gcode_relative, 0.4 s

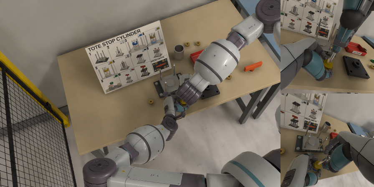R 597 63 139, 0 2 -100, 74 -67 -2, 27, tips 21 35 153, 34 82 154, 9 82 155. L 597 69 34, 2 -76 -65, -100 -3 0, 22, tips 21 -28 153, 22 -85 155, 9 -56 79. Base. Camera 121 445 1350, 44 -14 -89, -52 -85 -12

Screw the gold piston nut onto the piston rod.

T1 G91 G1 X-1.0 Y0.4 Z0.1 A-0.1 B-0.4 C-18.0 S26.8
T2 G91 G1 X0.0 Y0.0 Z0.0 A0.0 B0.0 C0.0 S6.2
